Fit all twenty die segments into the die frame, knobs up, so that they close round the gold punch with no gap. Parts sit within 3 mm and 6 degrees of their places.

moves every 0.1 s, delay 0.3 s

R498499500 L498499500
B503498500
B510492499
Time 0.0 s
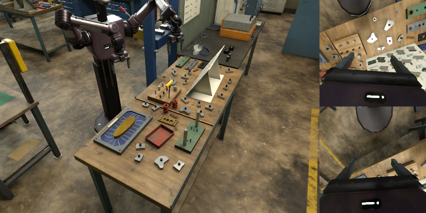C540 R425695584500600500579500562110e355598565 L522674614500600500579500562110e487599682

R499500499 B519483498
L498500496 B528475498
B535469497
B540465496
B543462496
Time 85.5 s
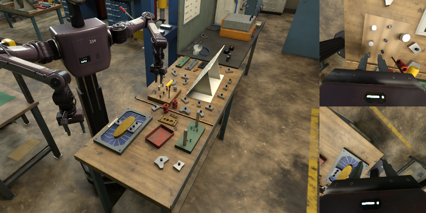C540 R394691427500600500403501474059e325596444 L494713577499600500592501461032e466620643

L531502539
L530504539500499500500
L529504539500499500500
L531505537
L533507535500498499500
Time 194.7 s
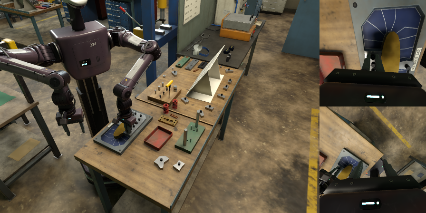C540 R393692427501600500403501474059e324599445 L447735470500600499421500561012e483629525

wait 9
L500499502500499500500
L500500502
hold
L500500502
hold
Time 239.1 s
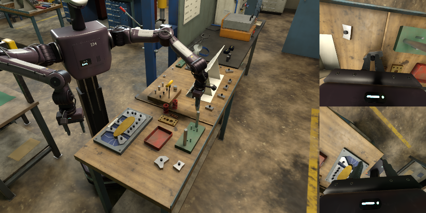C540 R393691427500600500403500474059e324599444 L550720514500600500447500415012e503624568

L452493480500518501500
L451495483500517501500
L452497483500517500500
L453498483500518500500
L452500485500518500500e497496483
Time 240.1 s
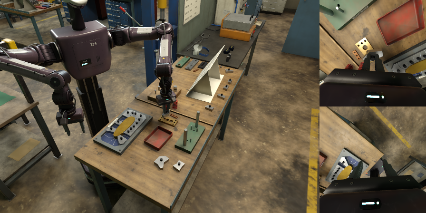C540 R393692427500600500403501474059e324599444 L498719494500600500405500469012e502619562

L451500487500518500500e489497470
L451501487500518500500
L453501489500517500500
L455501491500517501500
L454501491500518501500
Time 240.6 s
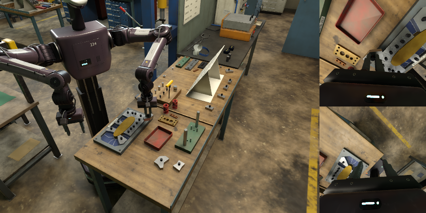C540 R393692427500600500403501474059e324599444 L471720486501600500400501503012e497618548

L452500489500518500500
L452500488500518500500e475499467
L453500488500518500500
L455499488499518500500
L455499489499518501500
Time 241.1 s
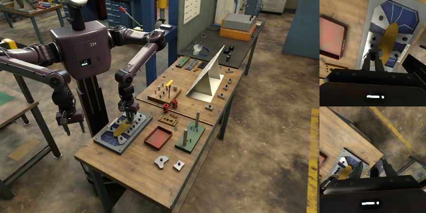C540 R393692427501600500403501474059e324600445 L445721480500600501407500537012e487619531

L456500490500517501500
L459502491500517500500
L471509494500515500500
L484516497500512500500
L494516499499508500500
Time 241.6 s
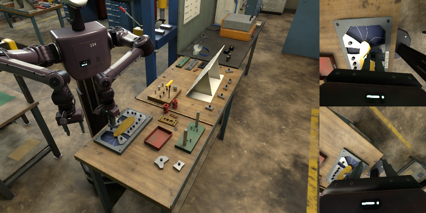C540 R393692427501600500403501474059e324600445 L420722473500600501425500566012e470620516

L499511500499504500500
L501505501
hold
L500498502
hold
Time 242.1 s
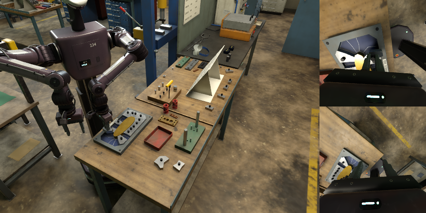C540 R393692427501600500403501474059e324600445 L416729471501600500435500576012e465624512

hold
hold
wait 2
L500499501500501500500
hold
L501498500500500501500
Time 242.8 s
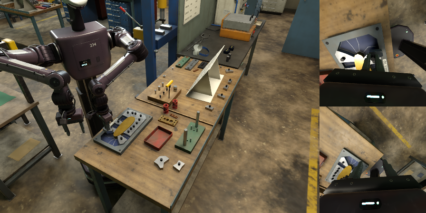C540 R393692427501600500403501474059e324600445 L416729471501600500434500576012e465624512

L502498498
L503499498
L502500499
hold
hold
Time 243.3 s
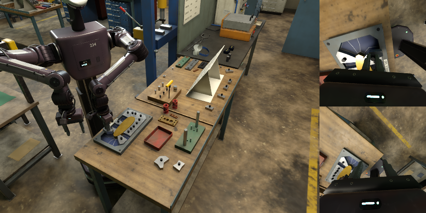C540 R393692427501600500403501474059e324600445 L416729470500600500435499576012e466624512

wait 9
L500501501
L500503501
L500504501
L500503501
L501502501
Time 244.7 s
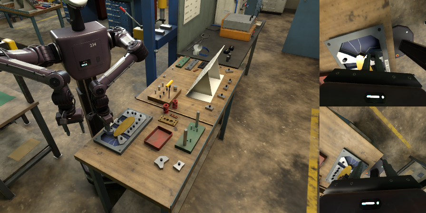C540 R393692427501600500403501474059e324600445 L417730469500600500435500576012e465625512

hold
L501500502
L501501502
L500502502
L500503501
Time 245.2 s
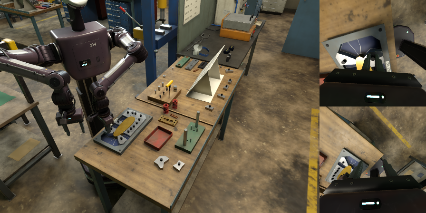C540 R393692427501600500403501474059e324600445 L417732469500600500435500576012e465625512

L500503501
L500503501
L500503502
L500502502
hold
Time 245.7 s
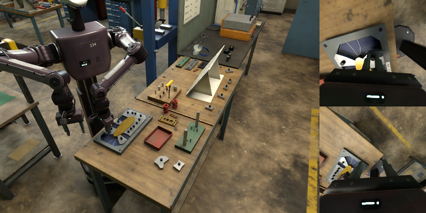C540 R393692427501600500403501474059e324600445 L417734469500600500435500576012e465627512

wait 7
L500499502
L501499503
L501500503
hold
L500501502
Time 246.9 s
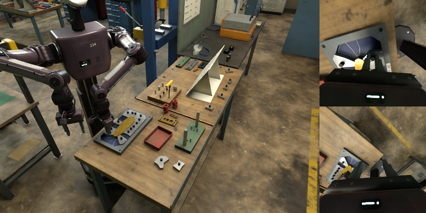C540 R393692427501600500403501474059e324600445 L417735469500600500435500576012e465628512

L500501501
L500501501
hold
hold
L500499501
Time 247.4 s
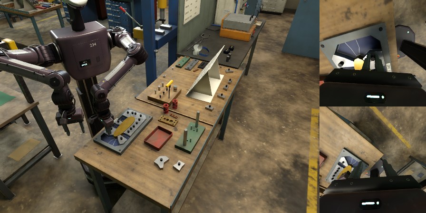C540 R393692427501600500403501474059e324600445 L417736470500600500435500576012e465628512

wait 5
L500499502
hold
hold
hold
hold
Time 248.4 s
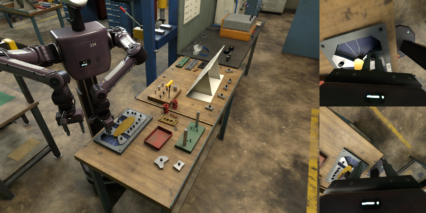C540 R393692427501600500403501474059e324600445 L417736470500600500435500576012e465628512

hold
L501498502
L501498503
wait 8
L500499501500500500514
L501499502500500500507
L501499502
hold
hold
hold
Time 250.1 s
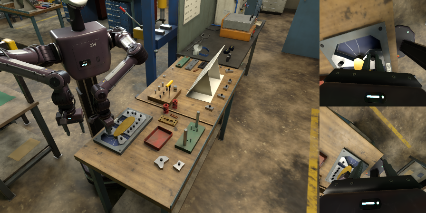C540 R393692427501600500403501474059e324600445 L417736470500600500435499576019e465628512

hold
hold
L500496501
L500486501
L503474504500498500500
L510465510500494500500
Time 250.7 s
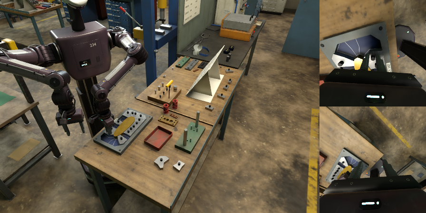C540 R393692427501600500403501474059e324600445 L417735470500600500435499576019e465627512

L518465517500490500500
L524475523500486500500
L528484527500483500504
L529488529500482500500
L529489529500482500500
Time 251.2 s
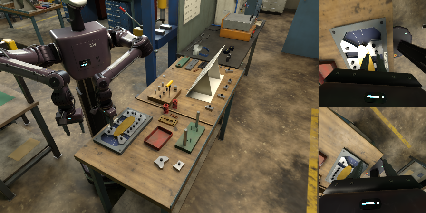C540 R393692427501600500403501474059e324600445 L424719476500600500425500566019e475619520

L528488529500482500500
L527487528501482500500
L527488527501482500500e519492532
L528488526500482500505e516487533
L528486525500483499500
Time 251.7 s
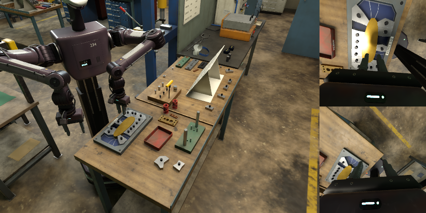C540 R393692427501600500403501474059e324600445 L440713492499600500407500536023e491616537

L528485526501483500503e512489537
L528485527501482500500
L527485528500482500500e509494543
L527486528500482500500e505490543
L528487527500482499500
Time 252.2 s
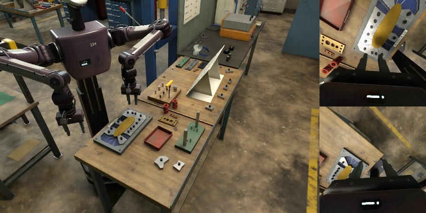C540 R393692427501600500403501474059e324600445 L455705506500600500400500502031e499610559

L529488527500482499500
L526489527501484500500
L521491522501486500500
L515493516500490500500
L509494510500493500500
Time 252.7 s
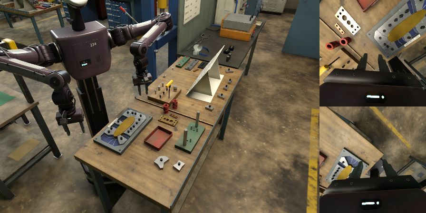C540 R393692427501600500403501474059e324600445 L471698521500600499405500468031e501611585

L505496506501496499500
L502497502
L500499501500500500500
hold
hold
